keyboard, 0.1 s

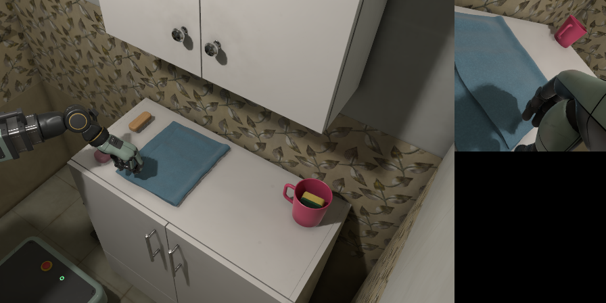R -287 1038 825, 2 100 -9, 99 -3 -13, 32, tips 15 23 124, 24 70 126, 6 70 125, -10 40 66. Camera 1098, 2 76 65, 100 -2 0

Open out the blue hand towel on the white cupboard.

> f9
